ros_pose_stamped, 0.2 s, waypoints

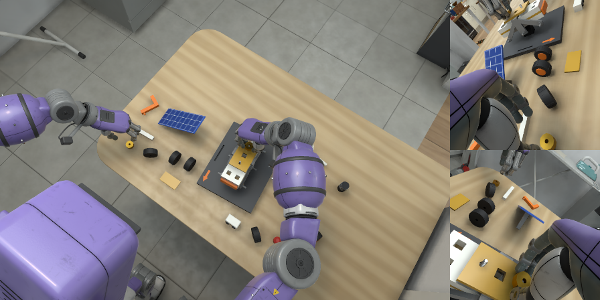R 604 -4 117, 0 0 -100, -2 100 0, 19, tips 16 28 125, 24 61 125, 7 63 126, -10 41 57. L 423 329 78, 1 1 -100, -64 76 0, 38, tips 15 -20 124, 24 -73 126, 6 -73 125, -10 -41 66. Base. Camera 271 -150 1058, 28 19 -94, 58 -82 0
right_pose: {position: {x: 0.6043, y: -0.0040, z: 0.1169}, orientation: {x: 0.011, y: -1.000, z: 0.001, w: 0.002}}
right_gripper: {position: 0.0194}
right_thumb: {thumb_x: 0.0165, thumb_y: 0.0280, thumb_z: 0.1247}
right_index: {index_x: 0.0235, index_y: 0.0614, index_z: 0.1253}
right_middle: {middle_x: 0.0065, middle_y: 0.0634, middle_z: 0.1259}
right_ring: {ring_x: -0.0098, ring_y: 0.0412, ring_z: 0.0571}
left_pose: {position: {x: 0.4225, y: 0.3292, z: 0.0777}, orientation: {x: -0.343, y: 0.939, z: 0.004, w: 0.006}}
left_gripper: {position: 0.0377}
left_thumb: {thumb_x: 0.0147, thumb_y: -0.0204, thumb_z: 0.1244}
left_index: {index_x: 0.0240, index_y: -0.0732, index_z: 0.1256}
left_middle: {middle_x: 0.0058, middle_y: -0.0730, middle_z: 0.1253}
left_ring: {ring_x: -0.0100, ring_y: -0.0405, ring_z: 0.0659}
base: {forward: 0.0000, left: 0.0000, turn_left: 0.000}

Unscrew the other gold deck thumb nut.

right_pose: {position: {x: 0.6041, y: -0.0045, z: 0.1163}, orientation: {x: -0.178, y: -0.984, z: 0.004, w: 0.000}}
right_gripper: {position: 0.0237}
right_thumb: {thumb_x: 0.0165, thumb_y: 0.0249, thumb_z: 0.1247}
right_index: {index_x: 0.0236, index_y: 0.0644, index_z: 0.1254}
right_middle: {middle_x: 0.0065, middle_y: 0.0659, middle_z: 0.1259}
right_ring: {ring_x: -0.0098, ring_y: 0.0415, ring_z: 0.0568}
left_pose: {position: {x: 0.4224, y: 0.3290, z: 0.0778}, orientation: {x: -0.343, y: 0.939, z: 0.004, w: 0.006}}
left_thumb: {thumb_x: 0.0148, thumb_y: -0.0210, thumb_z: 0.1244}
left_index: {index_x: 0.0239, index_y: -0.0726, index_z: 0.1256}
left_middle: {middle_x: 0.0057, middle_y: -0.0732, middle_z: 0.1254}
left_ring: {ring_x: -0.0100, ring_y: -0.0409, ring_z: 0.0657}
base: {forward: 0.0000, left: 0.0001, turn_left: 0.000}
